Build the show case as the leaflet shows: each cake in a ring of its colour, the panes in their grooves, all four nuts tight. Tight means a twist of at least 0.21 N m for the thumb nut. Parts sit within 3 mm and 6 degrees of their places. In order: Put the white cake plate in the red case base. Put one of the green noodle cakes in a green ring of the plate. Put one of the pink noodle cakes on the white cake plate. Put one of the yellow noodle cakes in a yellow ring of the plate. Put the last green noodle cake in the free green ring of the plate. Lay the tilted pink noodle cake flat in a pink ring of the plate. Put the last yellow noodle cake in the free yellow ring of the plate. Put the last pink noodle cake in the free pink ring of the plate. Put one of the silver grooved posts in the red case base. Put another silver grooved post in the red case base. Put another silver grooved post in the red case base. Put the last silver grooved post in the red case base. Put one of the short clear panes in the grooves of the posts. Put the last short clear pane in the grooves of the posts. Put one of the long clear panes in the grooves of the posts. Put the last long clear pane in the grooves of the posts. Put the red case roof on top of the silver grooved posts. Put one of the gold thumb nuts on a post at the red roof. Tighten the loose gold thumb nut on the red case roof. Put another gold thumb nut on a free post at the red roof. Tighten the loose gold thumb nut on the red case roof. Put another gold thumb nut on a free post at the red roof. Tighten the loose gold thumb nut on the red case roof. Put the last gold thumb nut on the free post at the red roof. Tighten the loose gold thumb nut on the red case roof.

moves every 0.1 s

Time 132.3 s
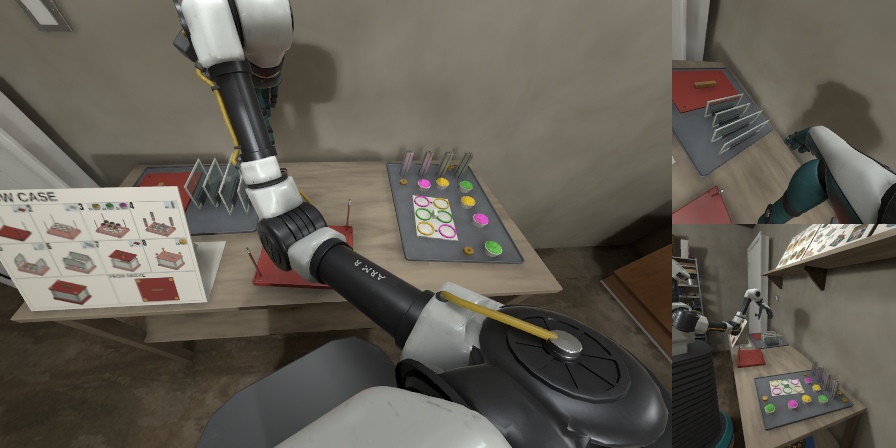C551 R457567376500600500455500589096t515488623i521606624m504606625r487607622l472604602e480581310

R500498498
hold
Ri501500500r500489501l500498501
Ri502500500m501500500r500458494l502476507
Rm502500500r502436467l506446496
Rr503448447l507438468
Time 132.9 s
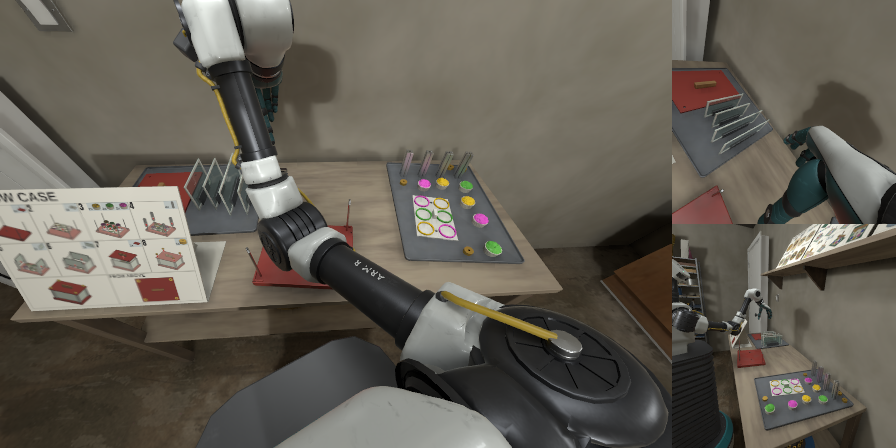C551 R457566376500600500455500589096t515488623i523605624m505606625r488563614l474578609e480581310

Ri501500500r502476456l504462454
R499499499l502488463
Rl500500484
Rr500501495l501500494
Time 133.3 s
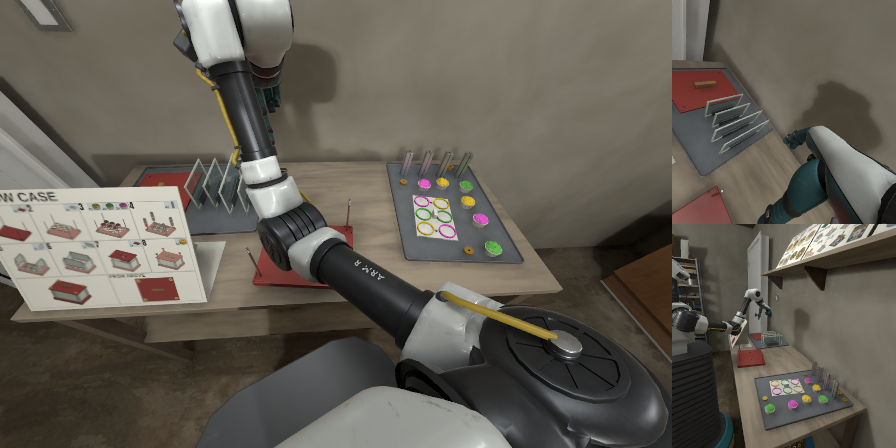C551 R457567376500600500455500589096t515488623i524605624m506606625r490539570l479539562e480581310

Rr500501496l501500498 B497498499
B490492497
B482484495
B473477492
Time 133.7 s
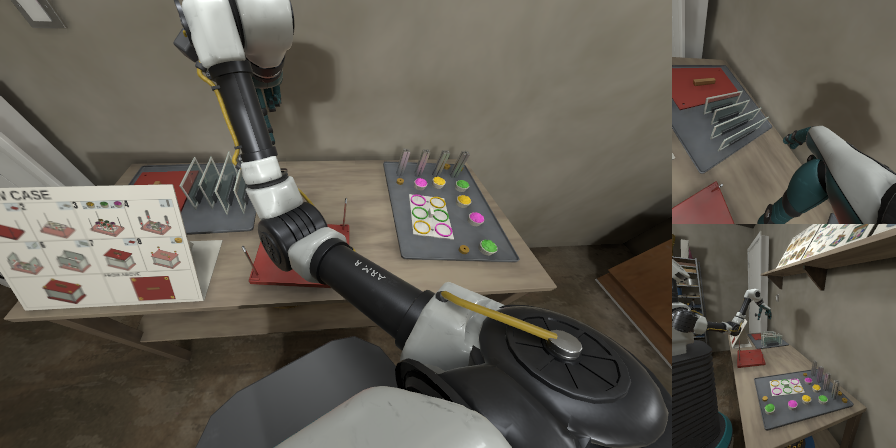C551 R458567375500600500455501590096t515488623i524605624m506606625r490540567l479539560e483581309

B467473490
B464471489
B465471490
B469474491
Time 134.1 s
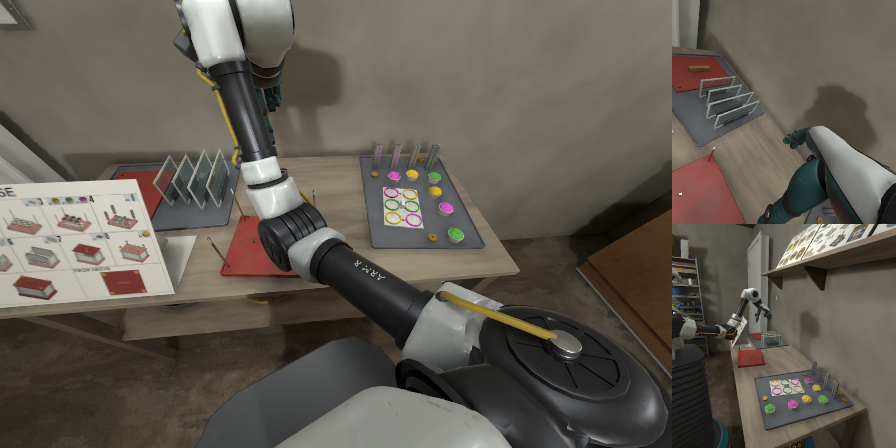C550 R457566376499600500455500589096t515488623i524605624m506606625r490540567l479539560e479581311

B474479492
B482485494
B491492497
hold
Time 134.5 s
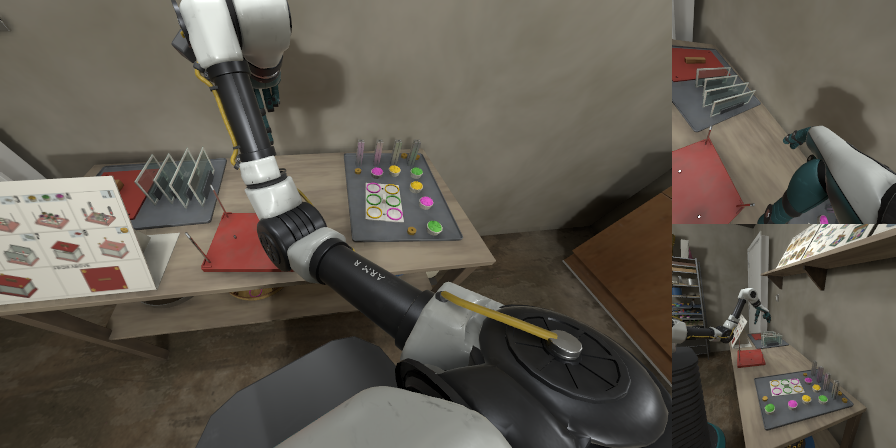C550 R456566376499600500455500589096t515488623i524605624m506606625r490540567l479539560e478581311

hold
hold
hold
hold
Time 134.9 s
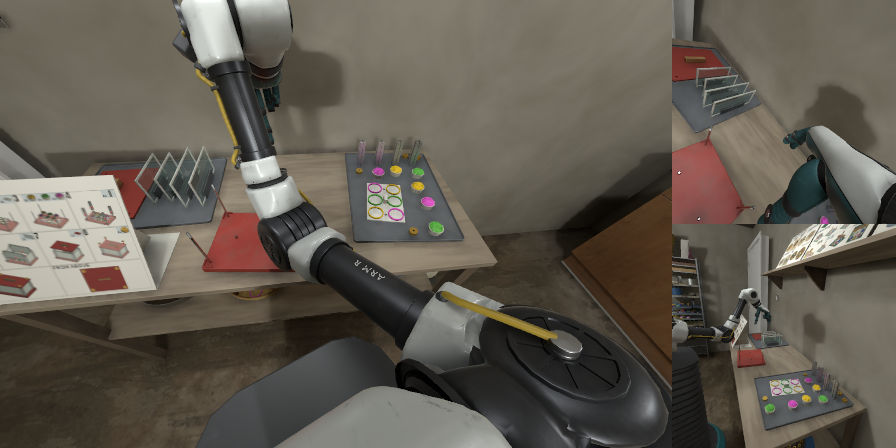C551 R457567376500600500455500589096t515488623i524605624m506606625r490540567l479539560e481581310

hold
hold
hold
hold
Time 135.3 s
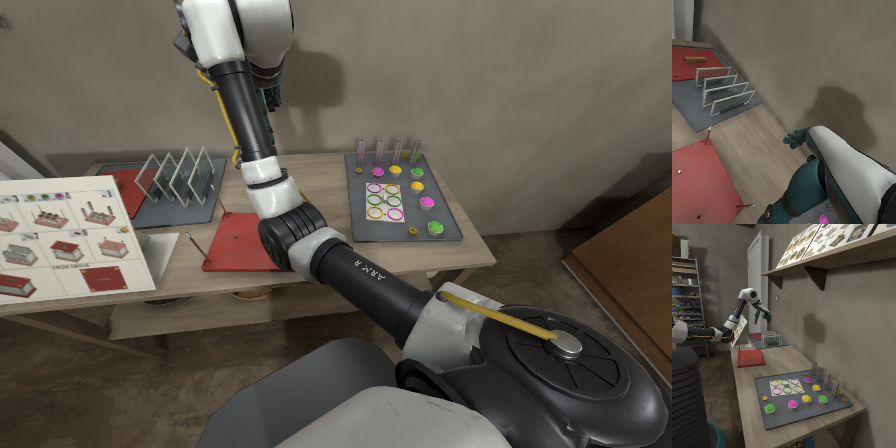C551 R457567376500600500455500589096t515488623i524605624m506606625r490540567l479539560e480581310

hold
hold
R501501500500499499500
R504505504500497498500
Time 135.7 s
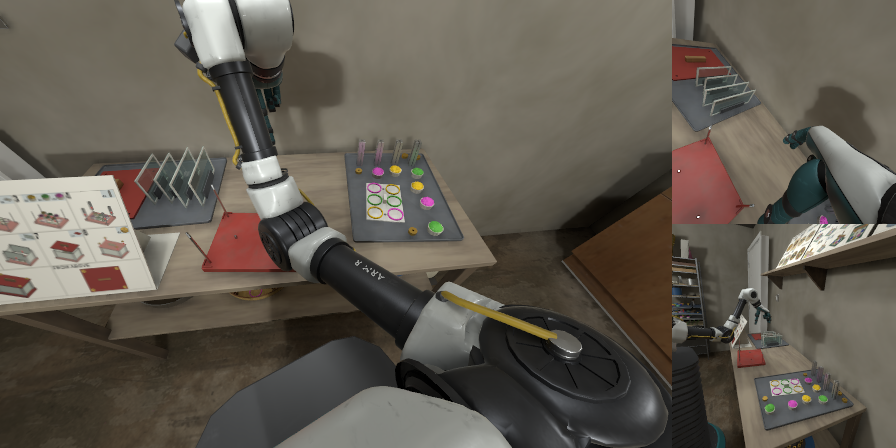C551 R458567376501600500454501589096t515488623i524605624m506606625r490540567l479539560e480581311

R508511509499494497500
R512516513498492496500
R516522516498490496500
R521526519498487495500
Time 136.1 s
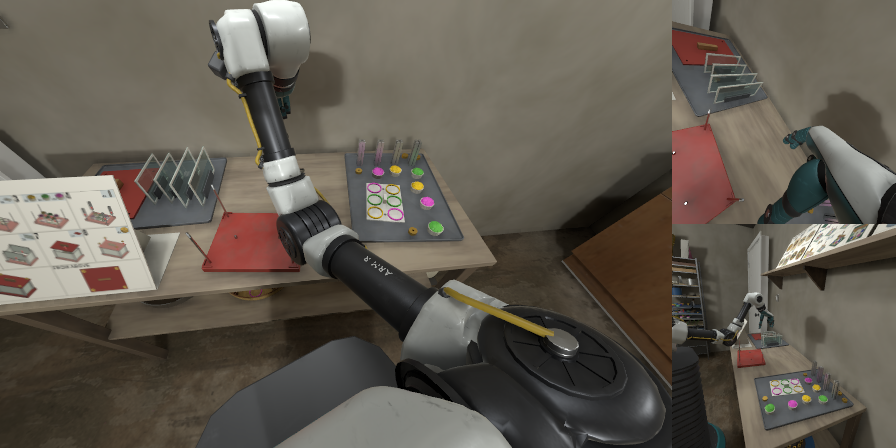C551 R462574382506600498446505584096t515488623i524605624m506606625r490540567l479539560e487584315

R526531521497485495500
R531534522497484495500
R537537522496483495500
R543538521496482496500
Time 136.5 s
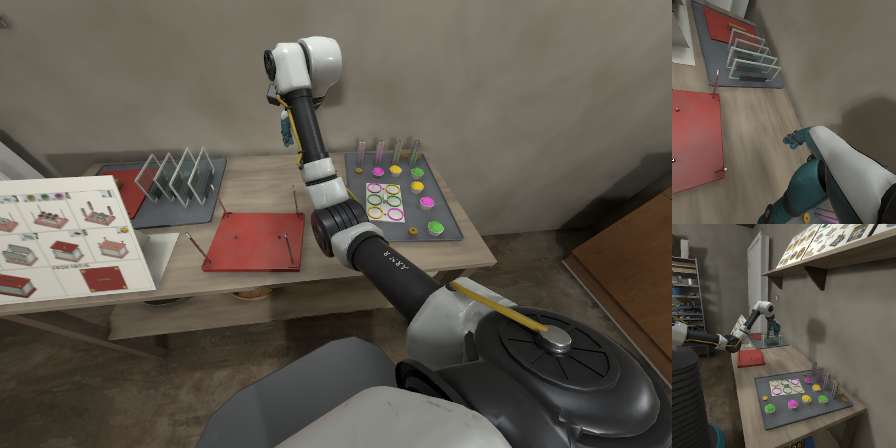C551 R475588391514599495429514569096t515488623i524605624m506606625r490540567l479539560e501589321

R548538519496481498500
R551537516496481500500
R554534513496481501500
R556531510497483502500
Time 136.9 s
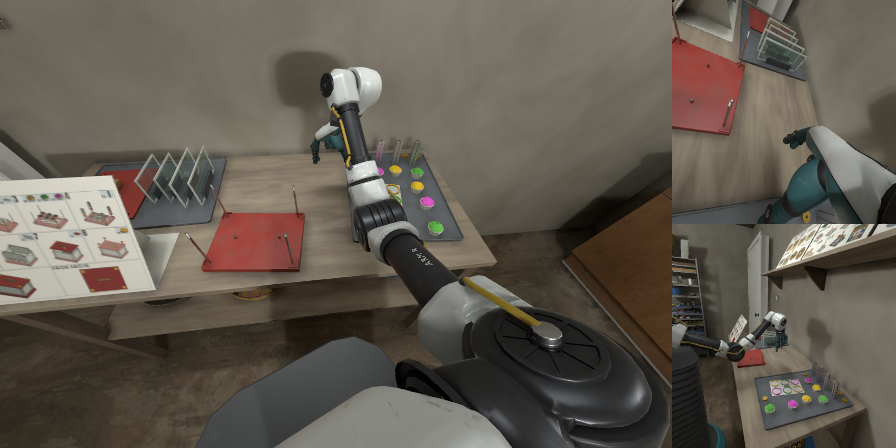C551 R499606399517598493412519543096t515488623i524605624m506606625r490540567l479539560e521593326

R556526506498484504500
R557522503499485505500
R555517500500487506500
R551513498500489506500
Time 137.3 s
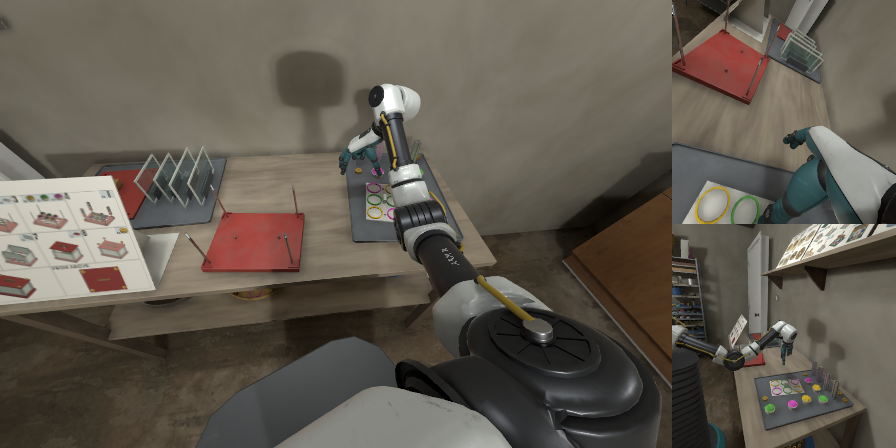C551 R522616400512599495404512524096t515488623i524605624m506606625r490540567l479539560e542594327

R547508497501490506500
R542504496502491506500
R536501496502493506500
R530499495502495505500
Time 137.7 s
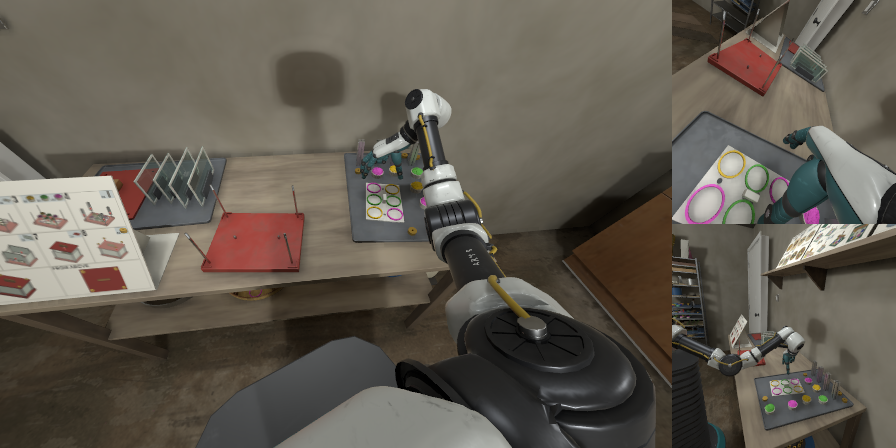C551 R537618400504600498401505513096t515488623i524605624m506606625r490540567l479539560e558591325

R523498496502496504500
R516497496502497503500
R509498497
hold
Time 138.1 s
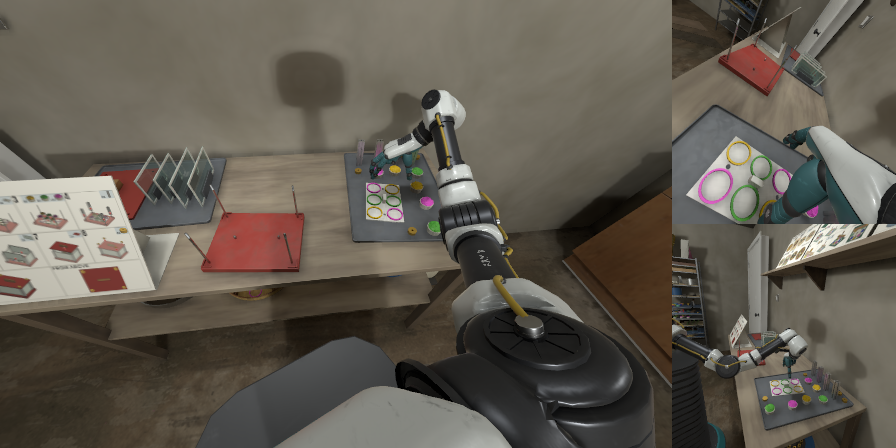C551 R544618399500600500400500509096t515488623i524605624m506606625r490540567l479539560e564590324

hold
hold
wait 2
R500496497
R499496496
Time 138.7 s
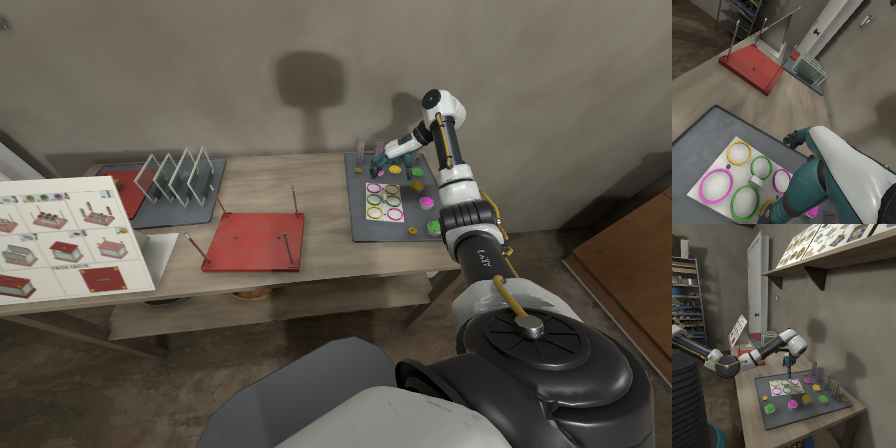C551 R544617398500600500400500509096t515488623i524605624m506606625r490540567l479539560e564590323

hold
hold
hold
R500507499t500511501i500485501m500488500
R499518499
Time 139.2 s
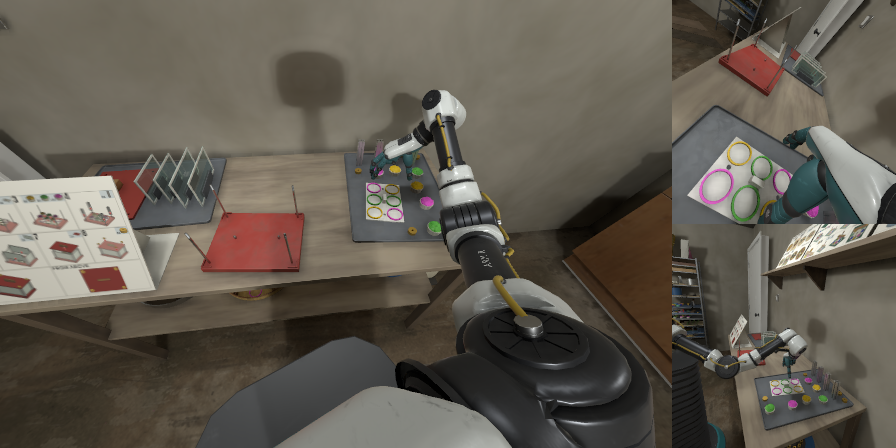C551 R544619398500600500400500509096t515490624i524602625m506604625r490540567l479539560e565590323

R499527498t500513501i500487500m500488500
R499529497t500512500i500490500m500488500
R499524497t500513500i500488500m500488500
R499516497t500512500i500488500m500488500
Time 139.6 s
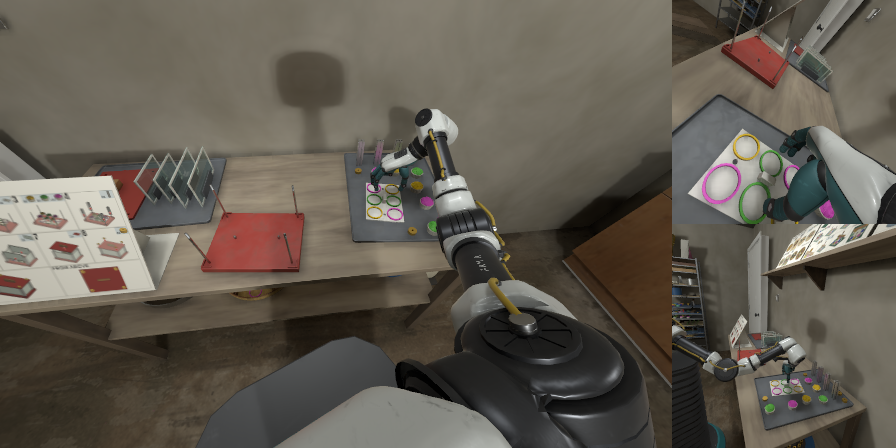C551 R544630398500600500400500509063t515507624i524584626m506586625r490540567l479539560e564594321

R500507498t500511500i500488500m500488500
Rt500511500i500490500m500488500
Rt500510500i500495500m501493500
Rt500504500i500497500m501495500
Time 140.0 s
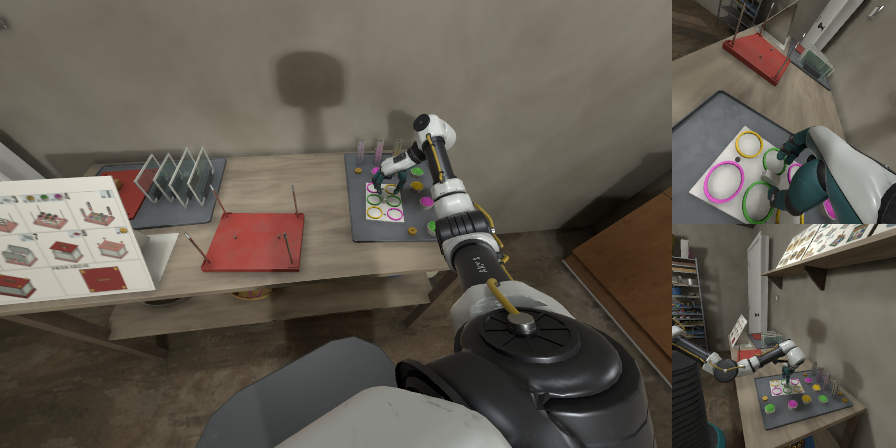C551 R544633398500600500400500509037t515520624i524571626m506573625r490540567l479539560e564595321

Rt500503500m500497500
Ri500497499r500500499l500500499
Rt501511497i499493498m499494498r500500497l500501498
R500503499t500502500i500498500m500498500r500500499l500501500
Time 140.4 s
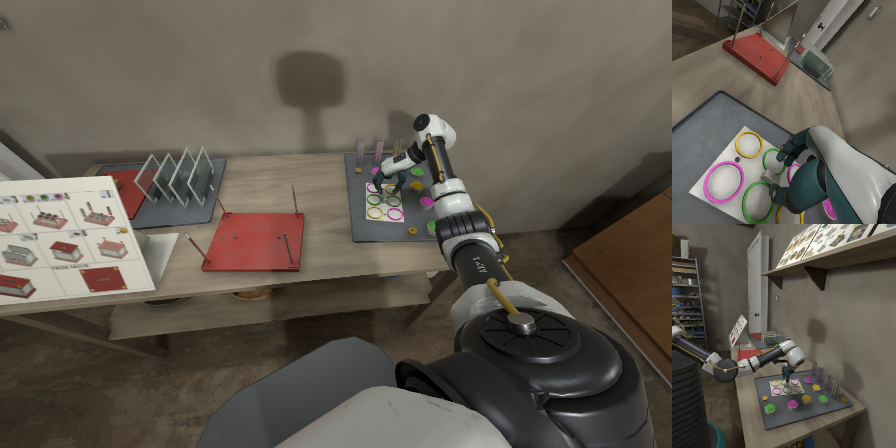C551 R544633398500600500400500509029t515525624i523567625m506569625r490540566l479539559e564595321

R500512500t500505499i500498500m500497499r500500498l500501498
R499519500t499500501i501499501m500497501r500500501l500500501
R499521499t500502501
R499515499t500498500i500501500m500501500
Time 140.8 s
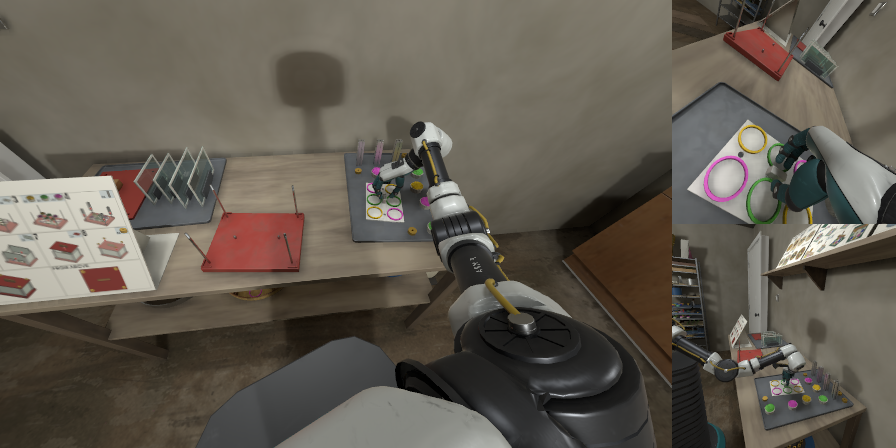C551 R544640399500600500400500509022t515528624i524565625m506565625r490540566l479539559e562596321

R500506498t500505499i499498499m500498499r500500499l500500499
Rt499500500i500501500m501500500r500500501l501500500
R500498498t500504500i500498500m500497500r500500499
Rt500502501i500498501m500497501r500500501l500500501
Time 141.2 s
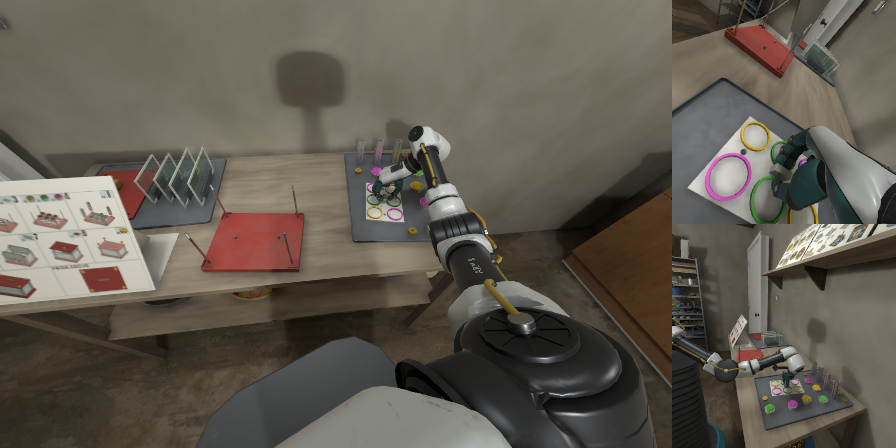C551 R544642399500600500400500509020t515530624i524565625m506564625r490540566l479539559e561596321

Rt500504500i500496500m500496500
Rt500503500i500496500m500496500
Rt500504500i500495500m500499500
Rt500504500i500496500m500501500
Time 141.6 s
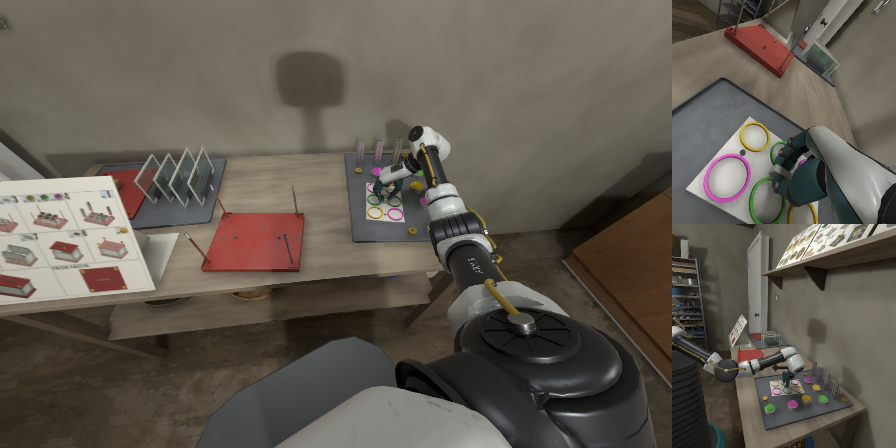C551 R544642399500600500400500509011t515534624i524560625m506560625r490540566l478539560e561596321

Rt500504500i500495500
Rt500502499i500499499m500498499
Rt501506498i499497499m500495499r500500498l501500498
Rr500500497
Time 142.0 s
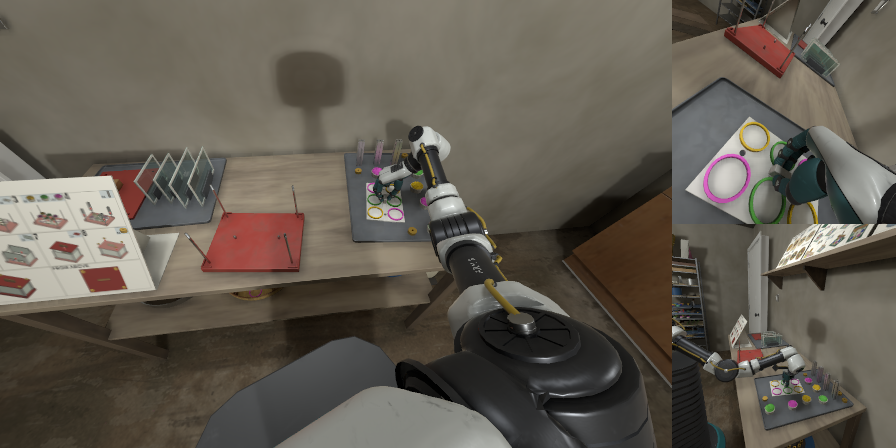C551 R544642399500600500400500509009t515535624i524559625m506559625r490540565l479539559e561596321

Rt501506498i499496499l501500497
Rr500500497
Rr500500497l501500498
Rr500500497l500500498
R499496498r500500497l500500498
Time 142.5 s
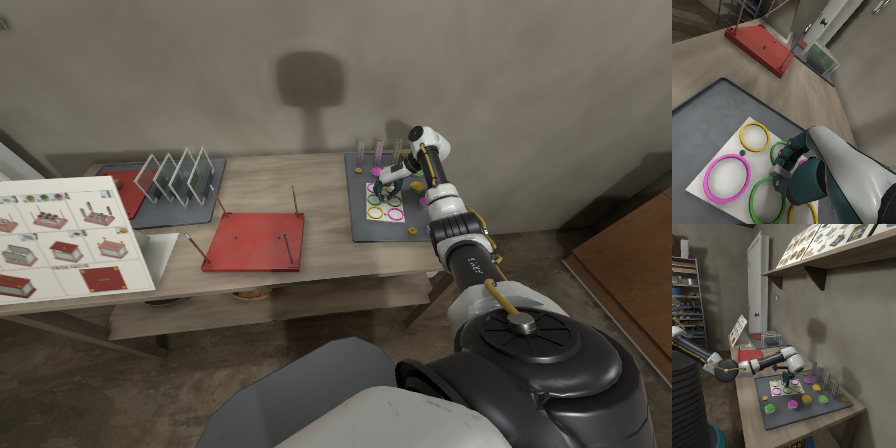C551 R544642399500600500400500509009t515535624i523559626m506559625r490540561l479539555e561596321

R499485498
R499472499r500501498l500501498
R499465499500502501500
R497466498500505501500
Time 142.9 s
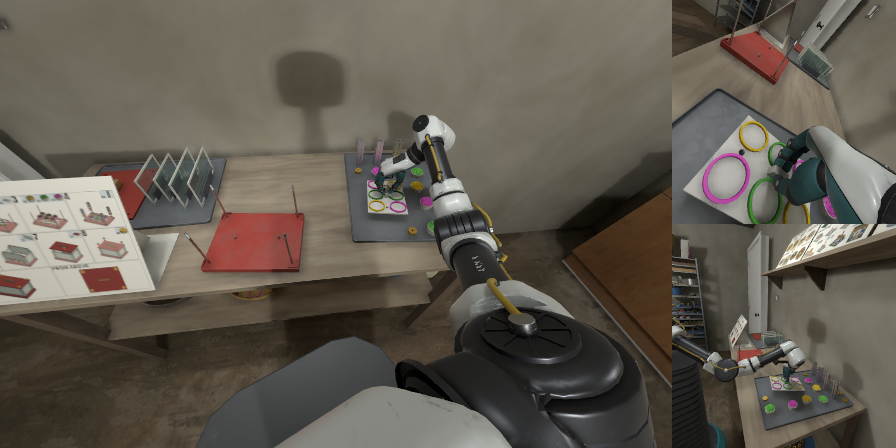C551 R544632399499600500401499511009t515535624i523559626m506559625r490541559l478540553e563595321

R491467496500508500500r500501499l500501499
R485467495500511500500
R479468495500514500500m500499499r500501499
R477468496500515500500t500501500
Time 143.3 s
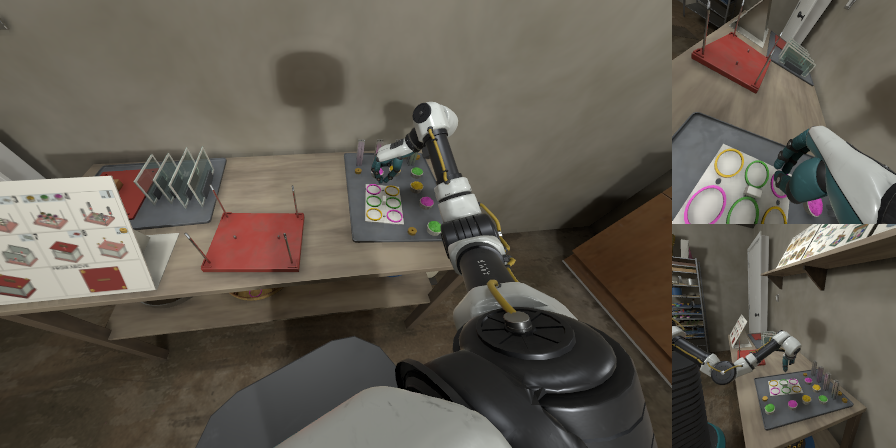C551 R537619398500600500404500527000t516541622i523556625m506556624r490542558l478541552e567596319

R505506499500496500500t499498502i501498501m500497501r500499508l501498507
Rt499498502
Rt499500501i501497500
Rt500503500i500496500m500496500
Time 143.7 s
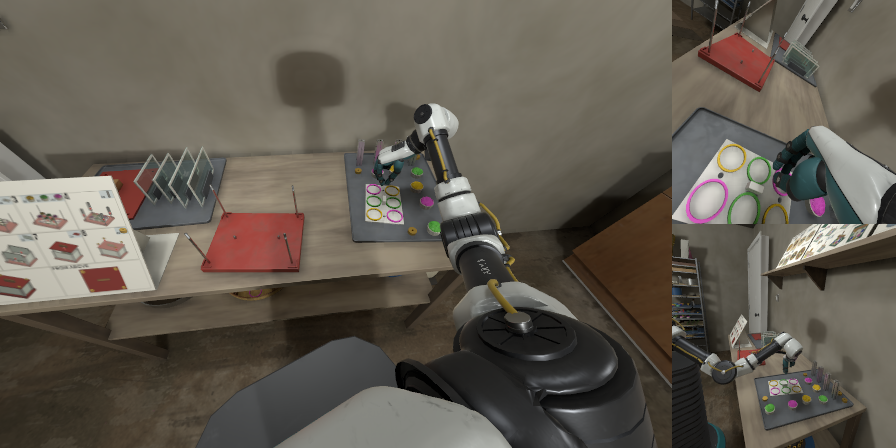C551 R540623398499600500402500521000t515540624i524553625m506554625r490541566l479539559e566595319

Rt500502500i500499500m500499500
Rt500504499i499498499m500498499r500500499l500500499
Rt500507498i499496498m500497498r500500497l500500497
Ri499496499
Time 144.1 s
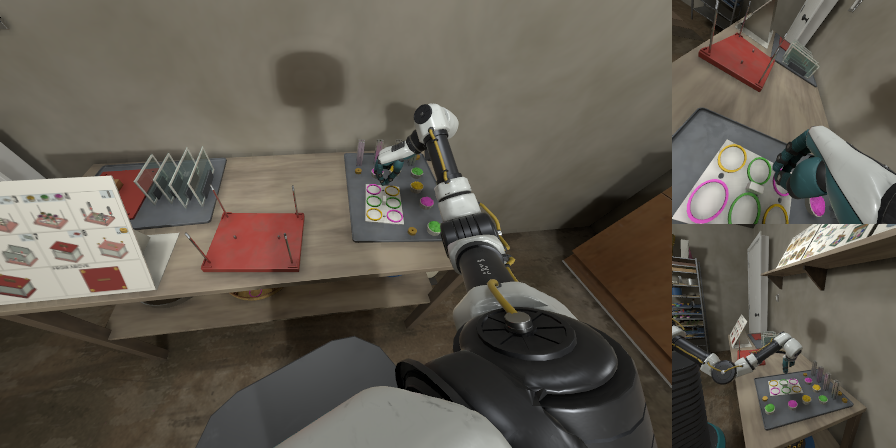C551 R540623398500600500402500521000t515543624i524551625m506552625r490541564l479539558e567595319

Rr500500497l501500497
Rr500500497l501501498
R501500498500499500500t501504498l500500498
R506510495500495500500t500498500i500503500m500503500r499500500l501500500
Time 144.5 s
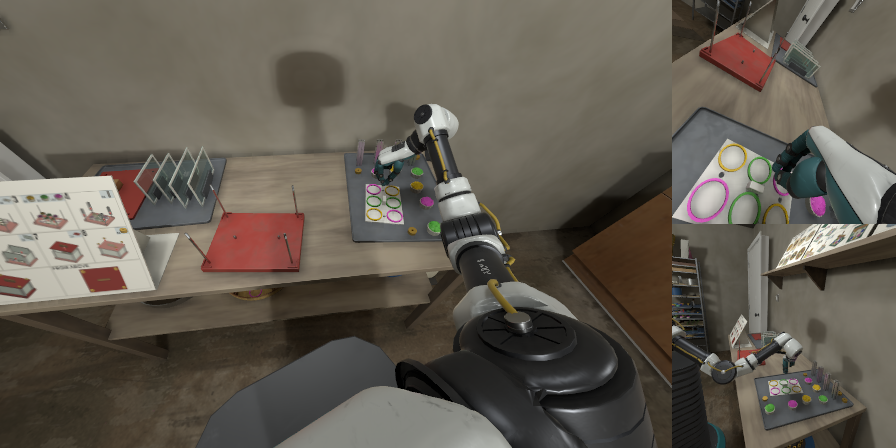C551 R540623398500600500402500520000t515542624i524551625m507552624r490541561l479540555e567595319

R510519493500492500500t500488501i501512501m500512501r500500502l500500502
R509521494500492500500t500483500i501516500m500513500r500500504l500500503
R504516496500494500500t500485500i500514500m500514500r500501503l500500503
R500509498t500491500i499509499m500508500r500500502
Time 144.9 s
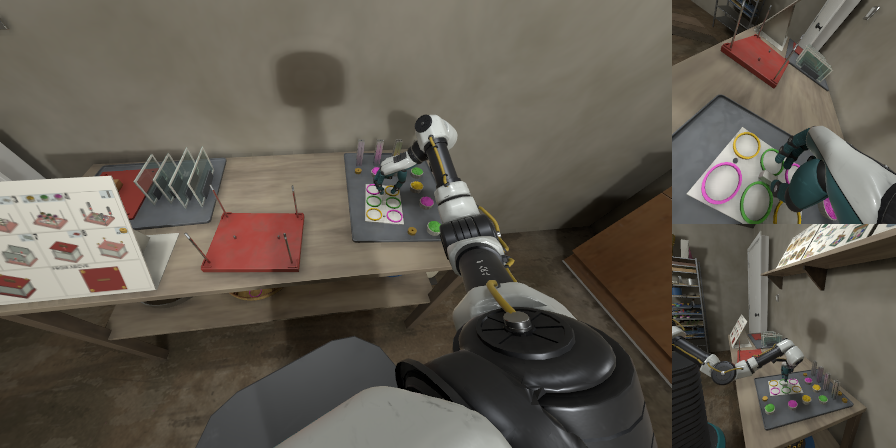C551 R543632396499600500401499510025t515527624i524567625m507566625r490541564l479539558e566596319

Ri499504500r500500502l500500502
hold
hold
hold
R499508498t500502500
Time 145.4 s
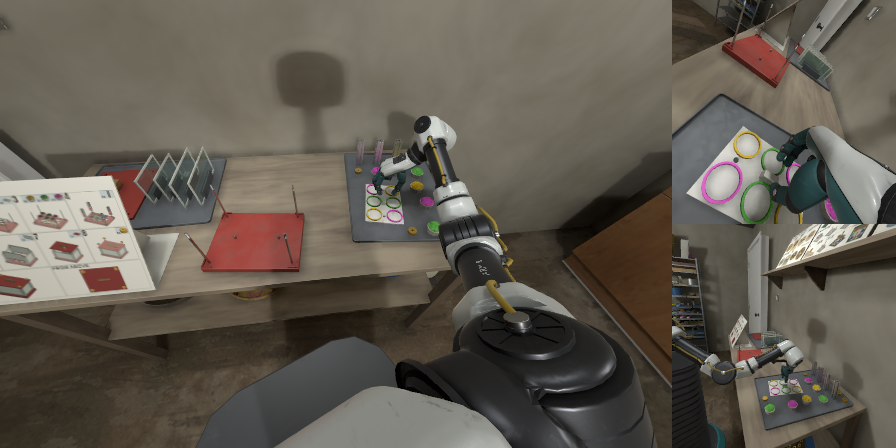C551 R543632396500600500401500510030t515524624i523569625m507569625r490541566l479539560e566596319

R499518498501499499500t500506499i500497500m500498500r500500499l500500499
R499522498t500505500i500495500m500496500r500499500l500499500
R500518498m500496500
R500511498i500499500m500499500
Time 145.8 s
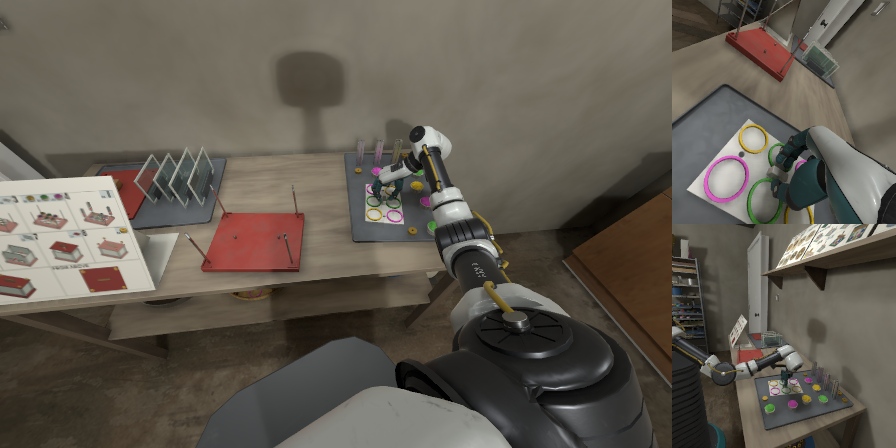C551 R543640396500600500400500509021t515529624i523565625m507565625r490540566l479539559e564598318

Rt500506498i500497499m500497499r500500498l501501498
Rt500501500i500498500m500499500r500501500l500501500
Rt500504499i500497499m500498499r500501498l500501498
Rt500501501i500496500m500497501r500500501l500500501
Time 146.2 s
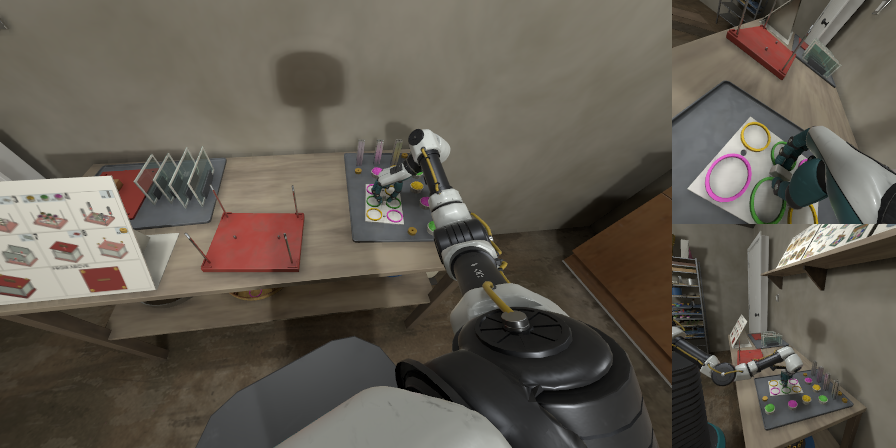C551 R543642396500600500400500509015t515532624i523562625m507563624r490541565l478540558e564599318

Rt500502501
Rt500502501m500497501
Rt500504500i500502500m500495500
Rt500505500m500495500
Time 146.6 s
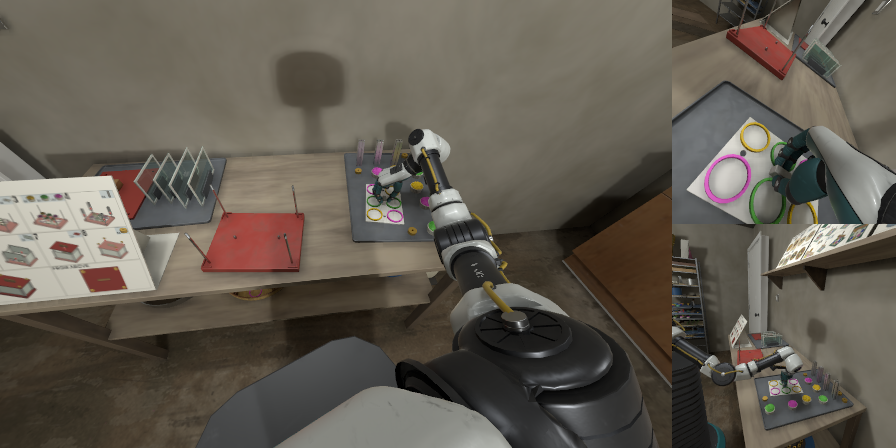C551 R543642396500600500400500509011t515535625i523561625m507559626r490540566l479539559e564599318

Rt500501500i500501501m500499500
Rt500505498i500497499m499498498r500500499
Rt501507497i500495499m499497497r500500497l500500497
Rl501500497
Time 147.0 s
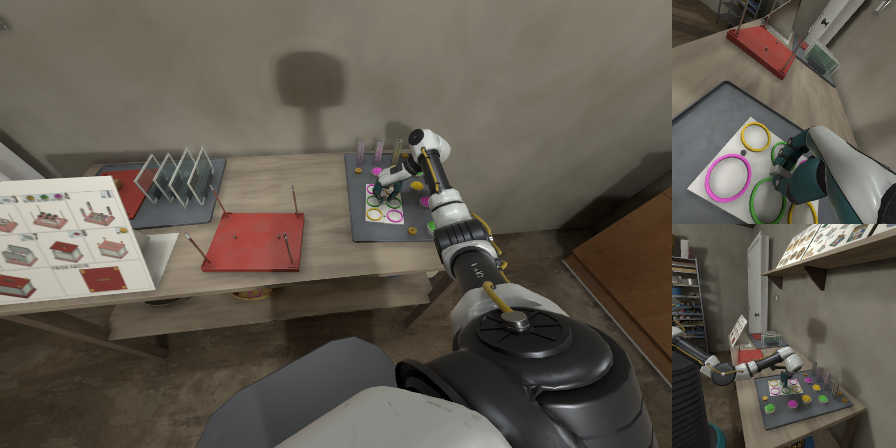C551 R543642396500600500400500509009t515536624i524560625m506560625r490540564l479539558e564599318

Rt501507498m500495498r500500497
Rr500500497l501501498
Rl500500498
R500495498t500507498m500496499r500500497l500500498
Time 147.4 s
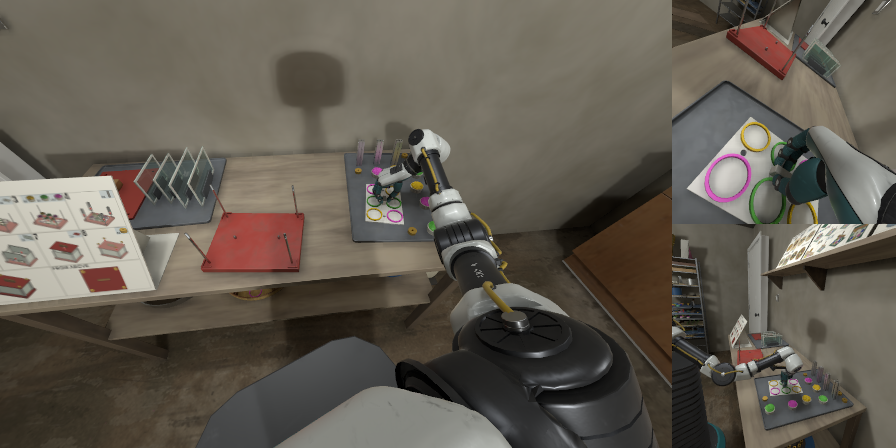C551 R543642396500600500400500509008t515536624i524560625m506559625r491540561l479540555e564599318

R500485498l500500498
R500474498
R499470499500503500500i499497499r499501498l500501498
R499472499500507500500
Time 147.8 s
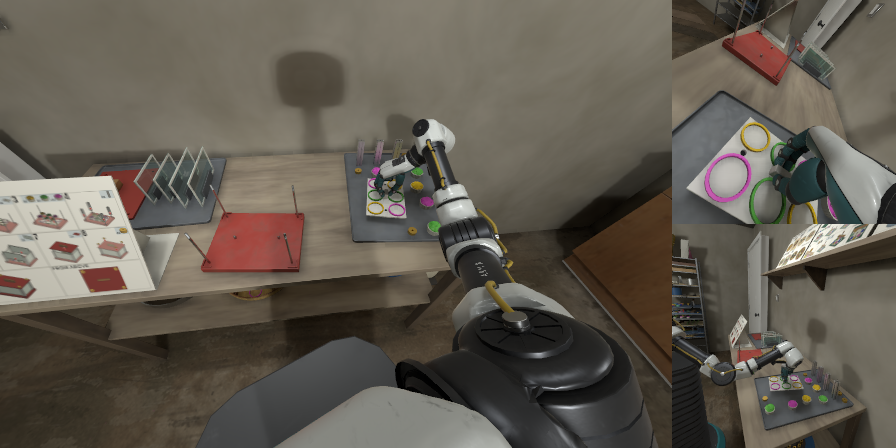C551 R543633396500600500401500512008t515536624i524560625m507559626r490540558l479540553e566597318

R496476499500512500500
R494479499500516500500r500502499
R490479501500518501500
R488478502501519501500
